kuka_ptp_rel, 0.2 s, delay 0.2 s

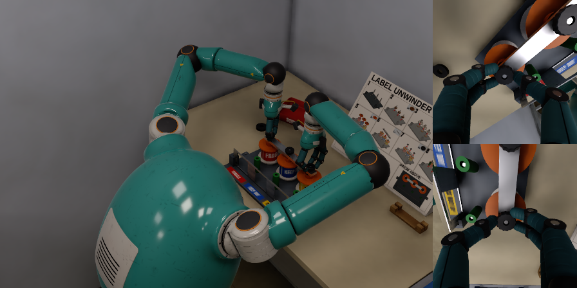R joints 129 42 -81 96 108 -87 73, 457 15 973, 0 1 -100, 99 15 1, 19, tips 0 -18 144, 12 16 145, -12 19 146. L joints 117 78 -73 115 -73 93 -70, 448 212 975, -1 0 -100, -70 -72 0, 20, tips 0 20 145, 12 -17 146, -12 -17 146. Torso joints 398. Base. Camera -437 -959 2104, 39 68 -63, 86 -51 -2

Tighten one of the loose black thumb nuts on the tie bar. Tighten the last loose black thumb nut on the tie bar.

R: PTP_REL {A1 1.11, A2 0.05, A3 -1.86, A4 0.15, A5 0.92, A6 1.45, A7 19.32}
R: GRIP(3.3)
R: SET_thumb({thumb_x 0.0, thumb_y -1.1, thumb_z 1.1})
L: PTP_REL {A1 -0.85, A2 -0.25, A3 0.76, A4 0.15, A5 -0.51, A6 0.37, A7 -19.66}
L: GRIP(4.2)
L: SET_index({index_x 0.0, index_y -0.9, index_z 0.5})
L: SET_middle({middle_x 0.0, middle_y -1.0, middle_z 0.6})
SET_torso({t1 1.2})
